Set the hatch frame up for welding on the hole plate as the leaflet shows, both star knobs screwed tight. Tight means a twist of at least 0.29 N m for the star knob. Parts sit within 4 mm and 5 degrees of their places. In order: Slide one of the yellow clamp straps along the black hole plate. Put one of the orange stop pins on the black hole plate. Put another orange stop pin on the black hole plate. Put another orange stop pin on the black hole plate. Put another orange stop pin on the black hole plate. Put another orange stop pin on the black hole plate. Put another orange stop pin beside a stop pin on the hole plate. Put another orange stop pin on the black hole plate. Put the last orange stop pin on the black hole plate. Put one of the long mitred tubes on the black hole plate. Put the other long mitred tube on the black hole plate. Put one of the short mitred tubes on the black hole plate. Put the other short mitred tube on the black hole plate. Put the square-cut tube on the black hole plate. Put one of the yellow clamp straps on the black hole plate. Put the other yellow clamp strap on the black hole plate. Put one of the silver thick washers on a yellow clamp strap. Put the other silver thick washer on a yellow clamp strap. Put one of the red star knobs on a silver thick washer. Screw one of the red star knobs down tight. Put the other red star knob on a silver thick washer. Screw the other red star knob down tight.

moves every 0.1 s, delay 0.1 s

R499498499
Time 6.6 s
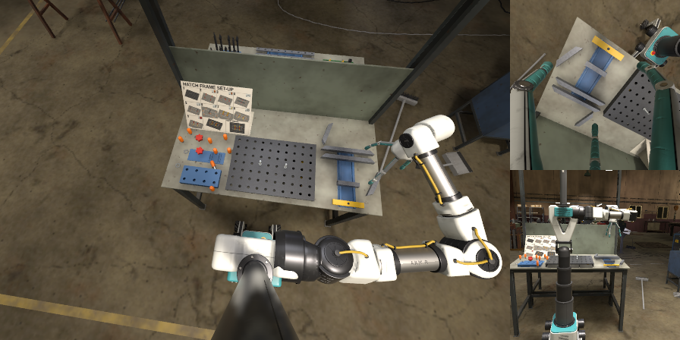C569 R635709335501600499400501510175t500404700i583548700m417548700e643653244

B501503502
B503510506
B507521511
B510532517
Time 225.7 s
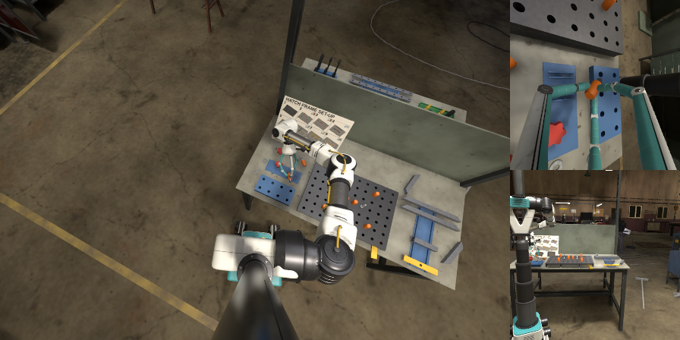C569 R548782350511575435421467448018t500483699i508506697m484508700e583689323

R510482495510505498500
R512478493513507498500t499519494i489491495
R515475491517508498500
R518474489519509497500
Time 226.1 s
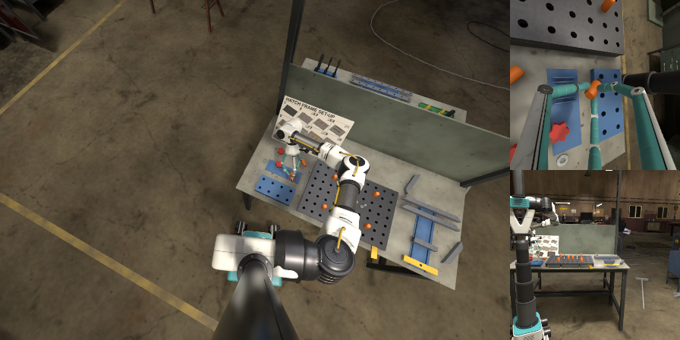C569 R552778349510582443418474449018t500482699i508506697m484508700e593686319

R522479486520510497500e556478465
R525484484520510497500t499519493i490492495m523480488
R528490481520511497500
R529493480520511497500
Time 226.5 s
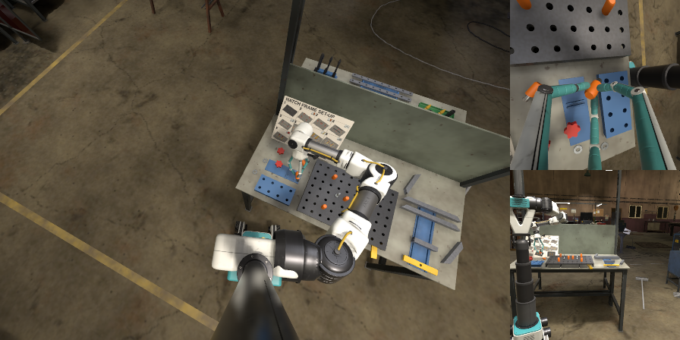C569 R560772346507594465411491455018t500482699i508506697m484508699e615678305

R529494480520510497500t499519493i491492496
R528495479520510497500
R527495480520510497500
R527496480521510497500t499519493i492492496
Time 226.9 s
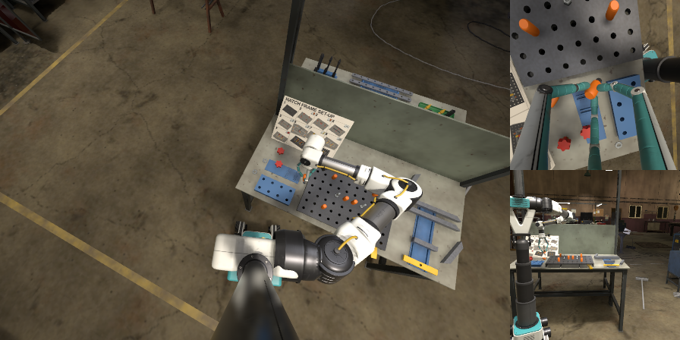C569 R569772342508598484407502464018t500482699i508506697m484508699e625676293

R527495481521510497500t499519494i493492497
R528494481521510497500t499519494
R529494481521510497500t499519494
R529495481520510497500t499519494i493493497
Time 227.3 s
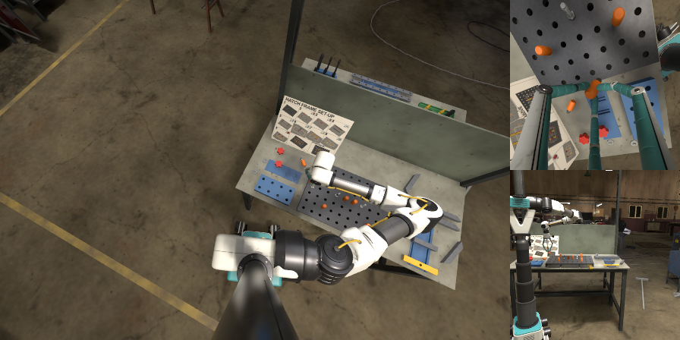C569 R578770338511599507404512477018t500482699i509505698m484508699e635674275

R528498481519509497500t499519494
R525503483518509497500t499519494m522479488
R521509485516508497500t499519494
R517515488514507498500t499519494i493493497
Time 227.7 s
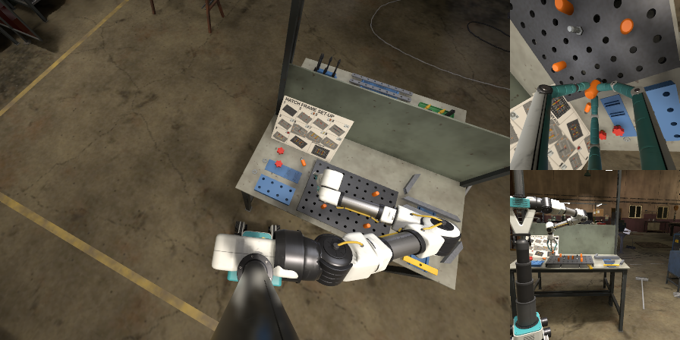C569 R589771334517595528402519492018t500482699i509505698m485508699e640671256

R513518490511505498500t499519493
R509519492508503499500t499520493i494494497m522478488
R506517494506502499500t499520493
R503514497t499519494
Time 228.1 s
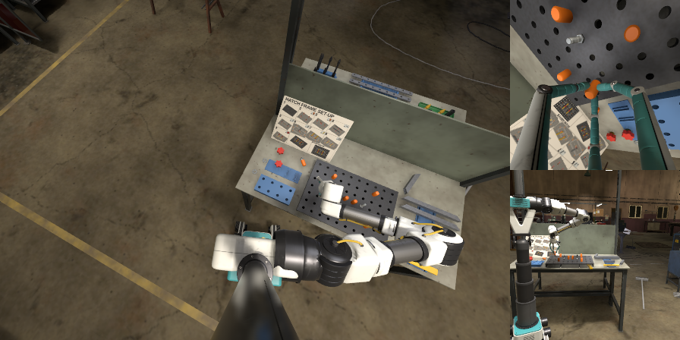C569 R593776332519591536402521498018t500482699i509505698m485508699e641671251

Rt499519493
R499503499501500500500t499519493
Rt499519494
Rt499519494
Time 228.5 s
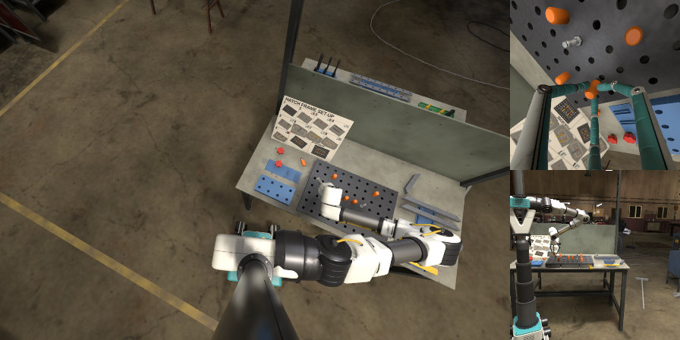C569 R593779332520590538402522500018t500482698i509505698m485508699e640672251

Rt499519494
Rt499520494
Rt499520494
Rt499520494
R499500499t499520493
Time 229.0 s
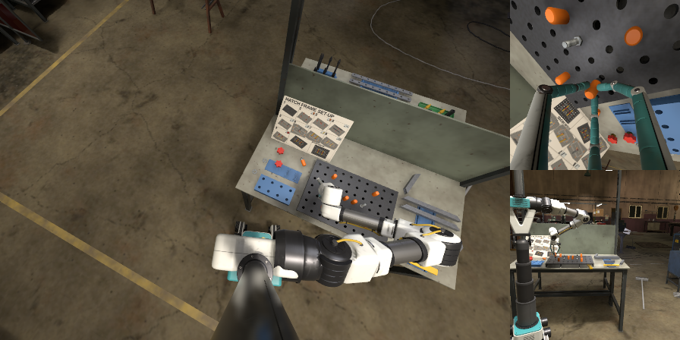C569 R594779332520590538402522500018t500482699i509505698m485508699e640672251

R498502499500500501500t499520493
R498504499499500501500t499520493
R498505499t499520493
R498504499t499520493
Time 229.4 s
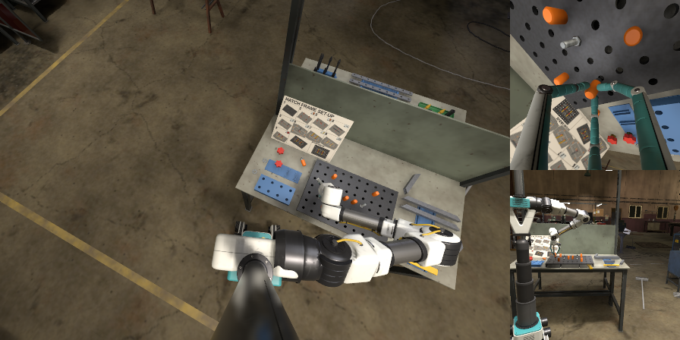C569 R593781332519591538402521500018t500482699i509505698m485508699e640673251

R498503499t499520493i495494498
R498502499t499520493
Rt499520493
Rt499520493
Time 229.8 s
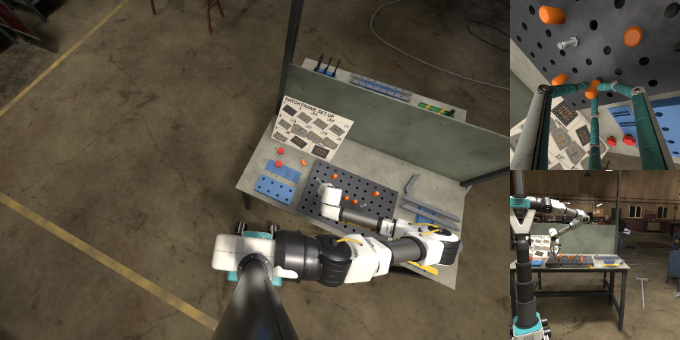C569 R593782332519591538402521500018t500482699i510505698m485508699e640673251

Rt499520493
Rt499520493
Rt499520493
Rt499520493
R499498499499500501500t499520493
R498498499498500501500t499520493
R499498499498500501500t499520493
R498500499t499520493
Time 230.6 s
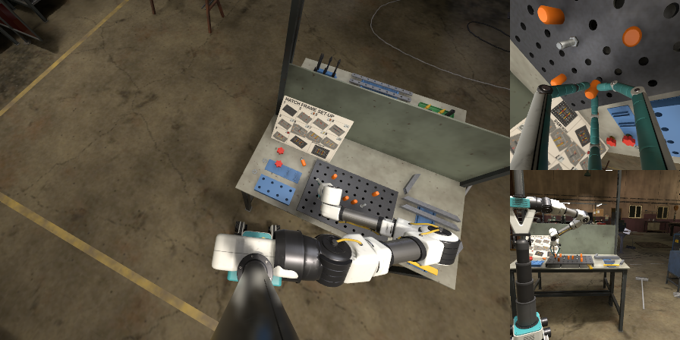C569 R593782332518591537402520499018t500482699i510505698m485508699e640673252

R499501499t499520493
R498502499t499520493
R498503499t499520493
R498504499t499520493
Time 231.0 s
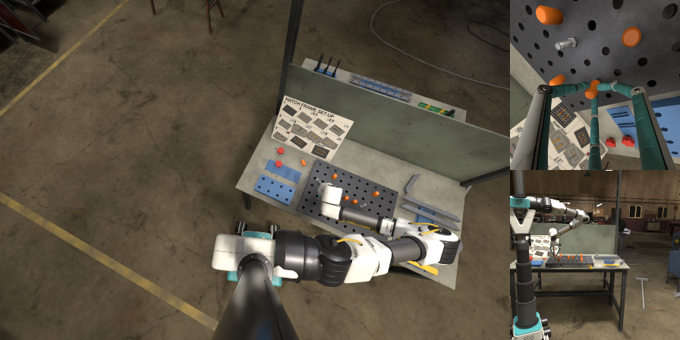C569 R593783332518592536402519499018t500482699i510505698m485508699e640673252

R498504499t499520493
R499505499t499520493
R499504499t499520493
R499504499t499520493
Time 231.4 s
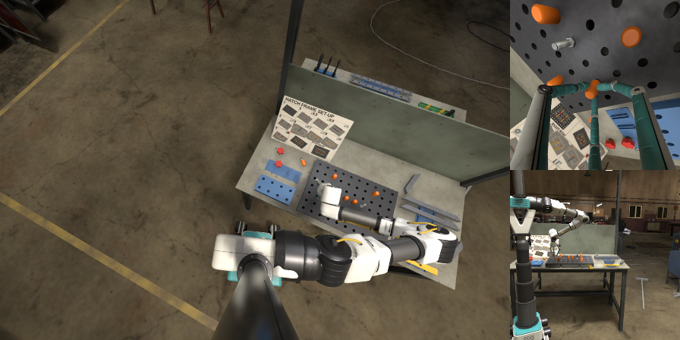C569 R593785332518592536402519499018t500482699i510505698m485508699e640674253

R499504499t499520493
R499504499t499520493
R499504499t499520493
R499503499t499520493
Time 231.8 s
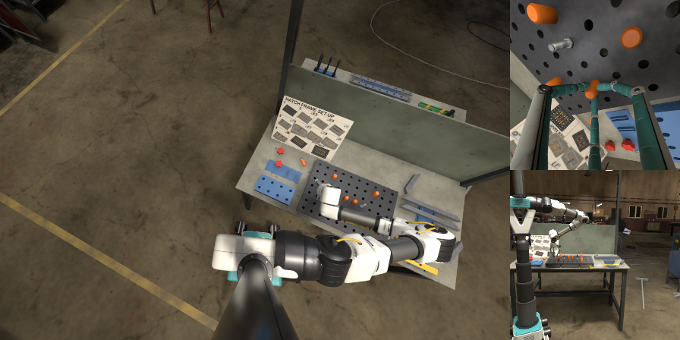C569 R593787332518592536402519499018t500482699i510505698m485508699e640675253

R499503499t499520493
R499502499t499520493
R498502499t499520493
R498502500t499520493
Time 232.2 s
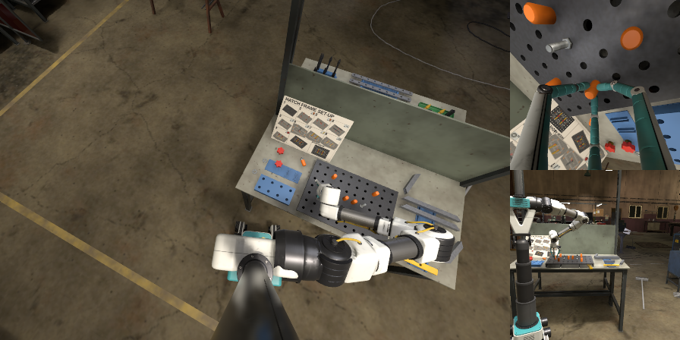C569 R593788332518592536402519499018t500482699i509505698m485508699e639676253

R499498499t499520493
R499498499t499520493
Rt499520493
Rt499520493
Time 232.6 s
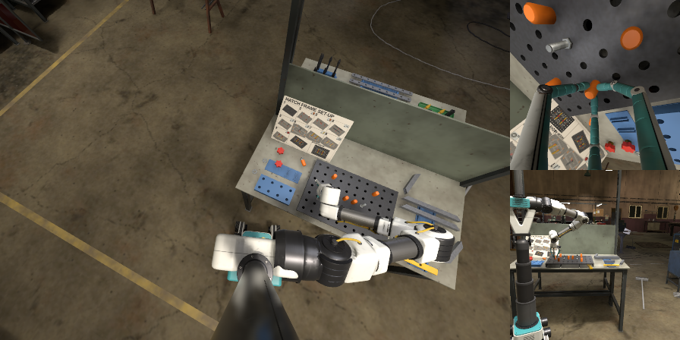C569 R593788332518592536402519499018t500482699i509505698m485508699e639676253

Rt499520493i495495498
Rt499520493
Rt499519493i496495498m522482489
Rt499509497i498498499m510490495
Rt500499500i500500501m500499500
Ri501500500m499500500
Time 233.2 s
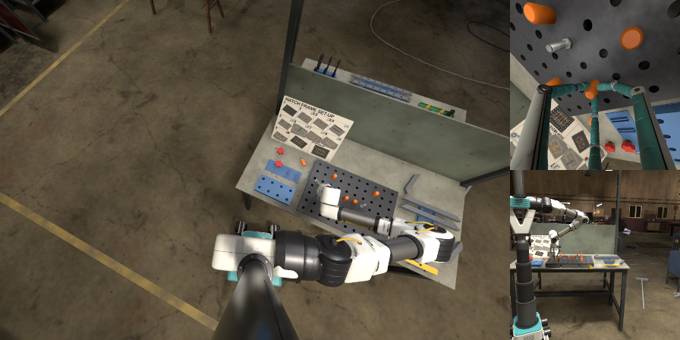C569 R593788332518592536402519499019t500481699i510505698m484509699e639676253

Rt500499500i502501500m499500500
Rt500499500m498500500
Rt500497500i503502500m497501500
Rt500493500i509506501m494503500
Ri509506501m496503500
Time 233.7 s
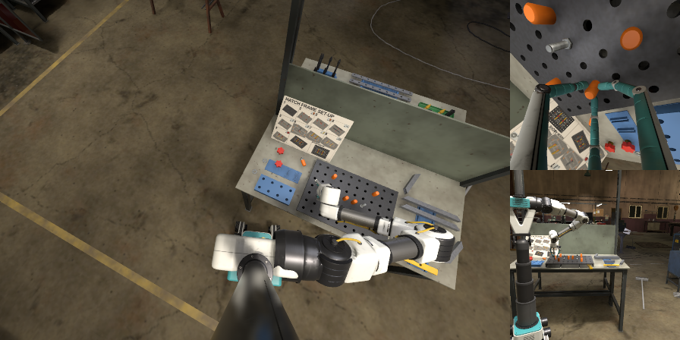C569 R593788332518592536402519499026t500478699i513507698m481510700e639676253

Rt500498501i508505501
hold
hold
hold
hold
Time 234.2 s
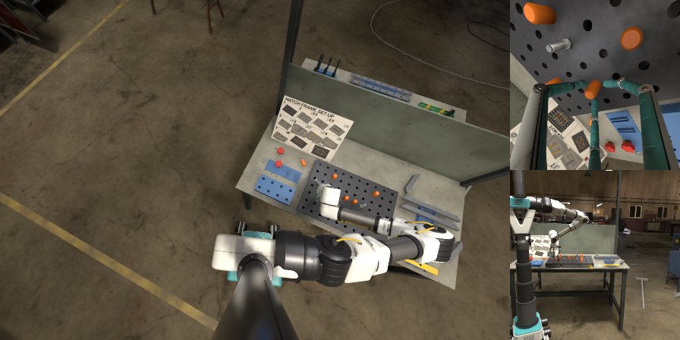C569 R593788332518592536402519499038t500474700i522513699m478512700e639676253

R499492499
R499485498
R499474499
R497468501499499500500
R495468508498495500500
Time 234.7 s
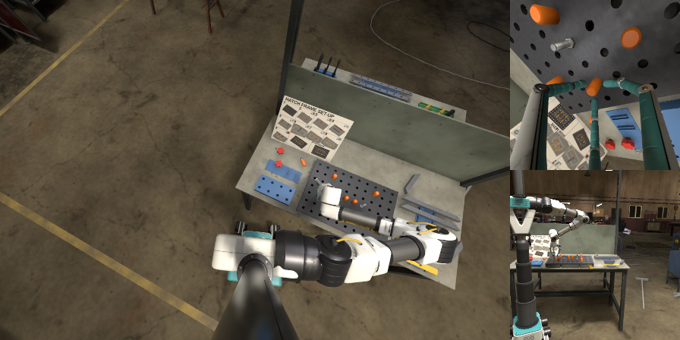C569 R593784331518592536402519499038t500474700i522513699m478512700e640674252

R492474516496491500500
R490483525494487500500
R488491531492484500500
R487496534491482500500
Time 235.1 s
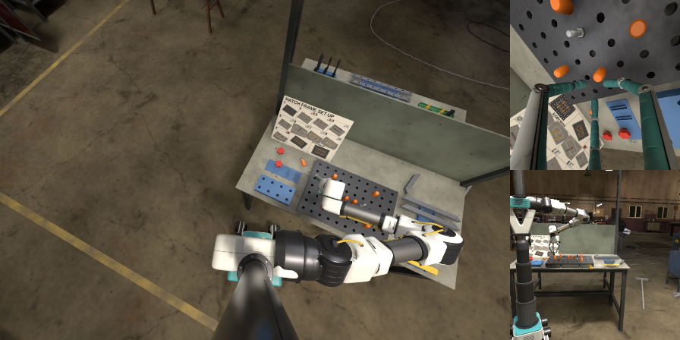C569 R591776337514593533403519488038t500474700i522513699m478512700e640672255

R486498535491480500500
R485498535491480500500
R484498535491480500500
R483499536491480501500
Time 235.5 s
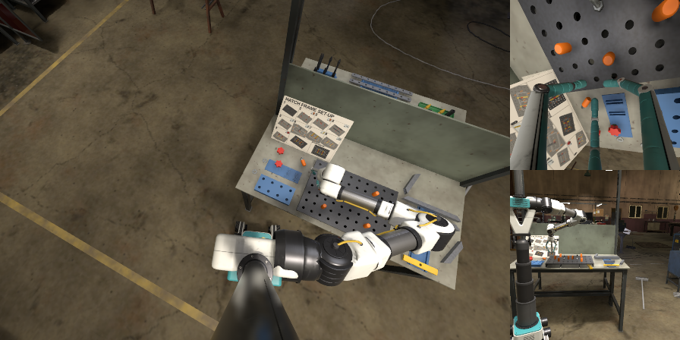C569 R586776348507596525408516465038t500474700i522513699m478512700e637674266

R483502538491480501500t500499500i501501500m499501500e486501542
R484507541491480500500
R485511544492481500500
R485514544492482500500
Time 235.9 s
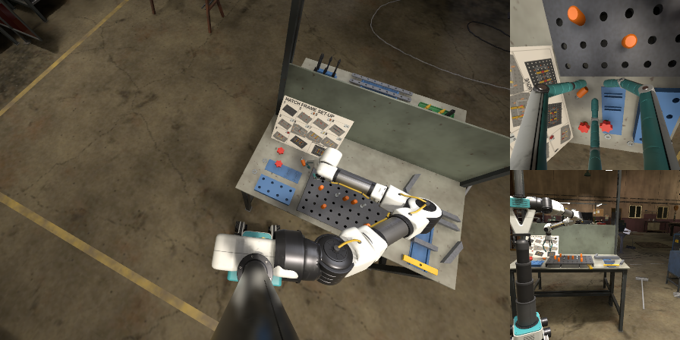C569 R582777358502598517416511446040t500474700i523513699m477513700e634675277

R486516541493484500500
R489519534494487500500
R492521525496490500500
R494522515498494500500
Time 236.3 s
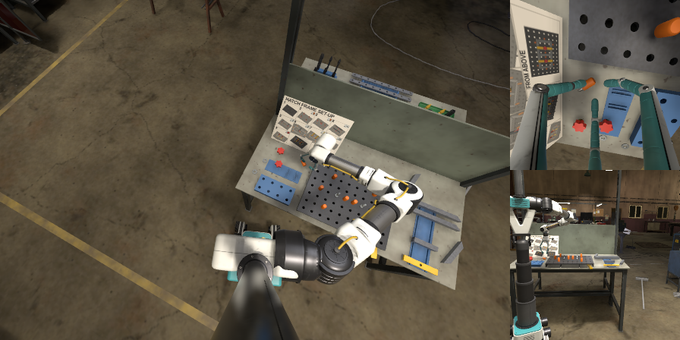C569 R577782371499600509428506431041t500473700i523514699m477513700e625678292

R496522507499496500500
R497520503
R498516501
R498510499
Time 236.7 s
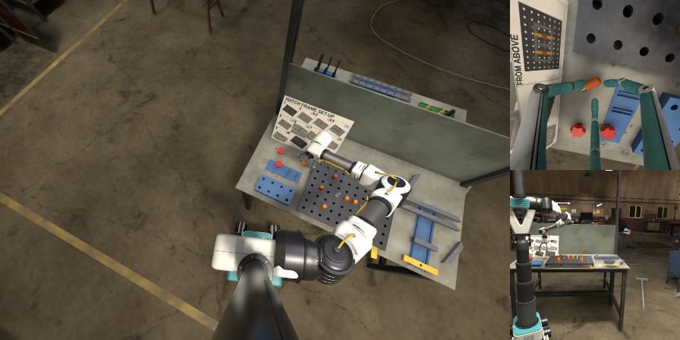C569 R576791375499600506432504426041t500473700i523514699m477513700e620682297

R499504499
hold
hold
hold
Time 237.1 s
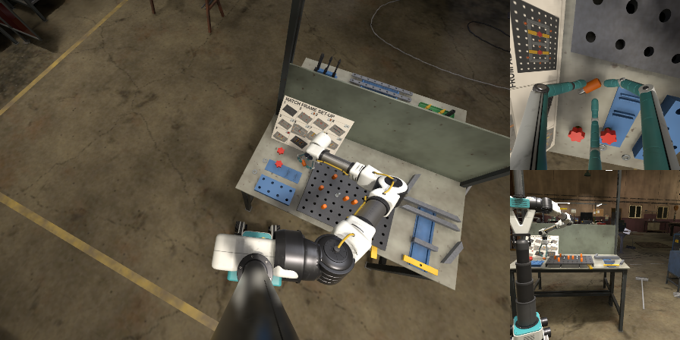C569 R576793375499600506433504426041t500473700i523514699m477513700e620683297

R499503500
R498508500
R498513500
R498515500
R499515500501501500500
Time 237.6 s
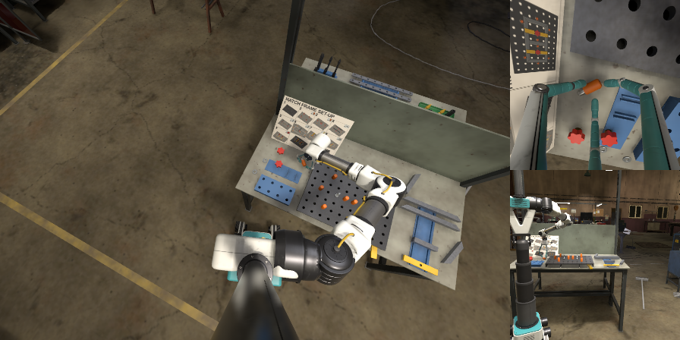C569 R576795375499600506433504426041t500473700i523514699m477513700e619684298

R499515501
R499512500
R499510499
hold
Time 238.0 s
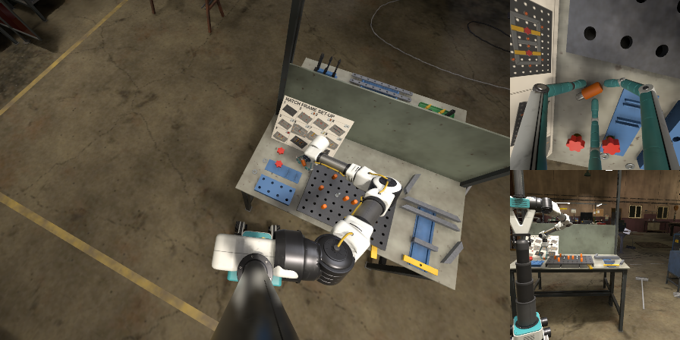C569 R576800376499600507432504427041t500473700i523514699m477513700e617687298

hold
hold
Rt500506500i497498501m505497500
hold
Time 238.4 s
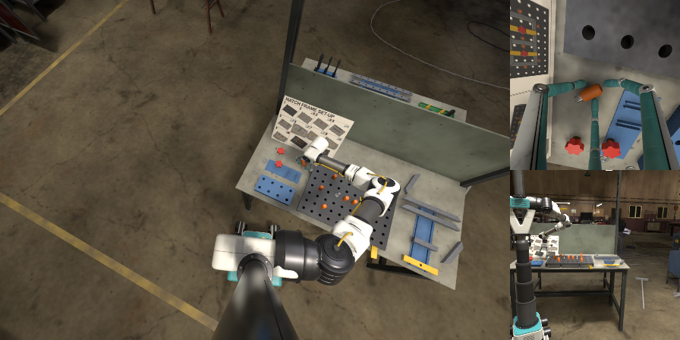C569 R576802376499600507432504427040t500473700i523513699m477513700e617687298

Rt500506500
R499500500t500506500i496498500m505497500
Rt500506500i496497500m505497500
Rt500501499i496497500
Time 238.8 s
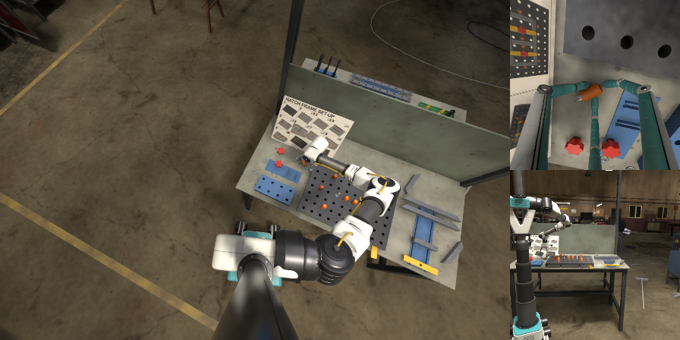C569 R576802376499600507432504427030t500480700i520512699m482510700e617687298

Ri496498500m500500499
Rt500500499i496498500
hold
Ri499500500m502498499
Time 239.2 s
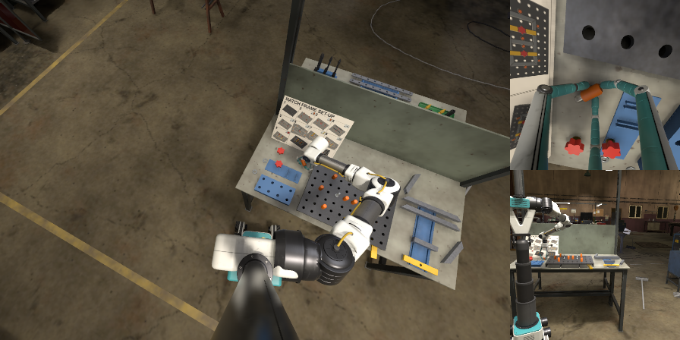C569 R576802376499600507432504427026t500481699i516509699m483511700e617687298

Rt500505499i495497499m508495498
Rt500510497i490494496m513492496
Rt500511496i487493495m514491495
R498495500500501500500
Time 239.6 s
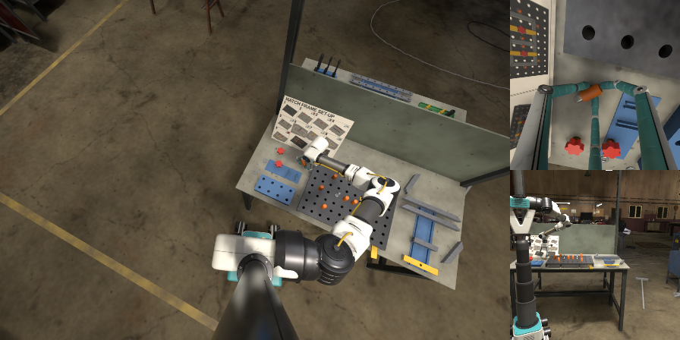C569 R576802376499600507432504427023t500482699i515508699m484510699e617687298

R497491500500504500500t500506498i493496498m508494497e501494502
R495490501500509500500
R493493502500514500500m508493497
R491495502500518500500
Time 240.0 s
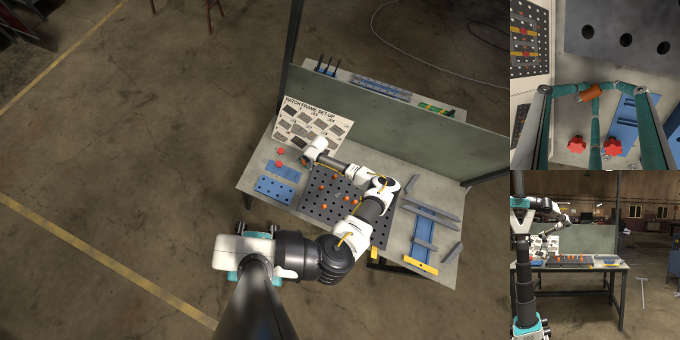C569 R575801376499600507429504430022t500482699i514508698m485510699e617686299

R489497503500520500500t500508498i491495497m510492497
R489497503500521499500t500509498i490494497m511492496
R489498502500521500500t500510497i489493496m513491495
R490497502500521500500
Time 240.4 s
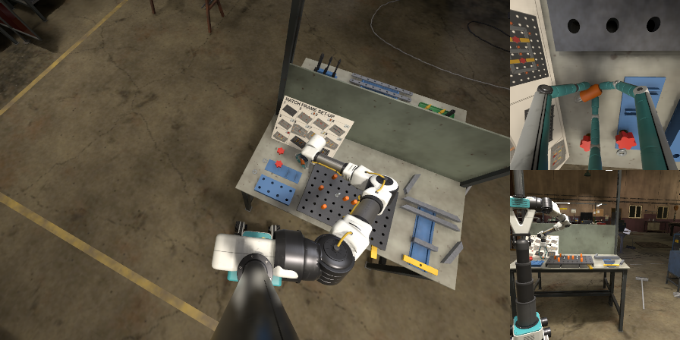C569 R572800377501600506414504449022t500482699i514508698m485510699e614688300

R490497502501520500500
R491498502501517500500
R492500501500514499500
R495502500500509500500
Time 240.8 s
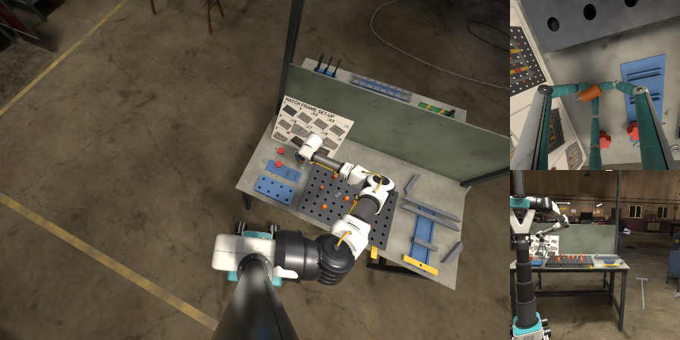C569 R570800378502600507405504468021t500482699i514508698m485510699e613690301

R496503500
hold
hold
R499499499
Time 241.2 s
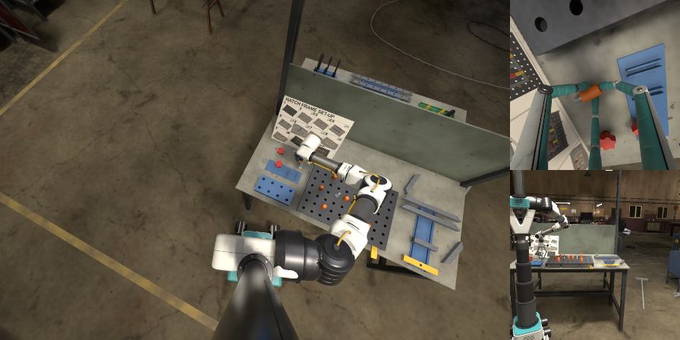C569 R569801379502600506403504474021t500482699i514508698m485510699e612691301

Rm512490495
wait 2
R499499499
hold
R499500499
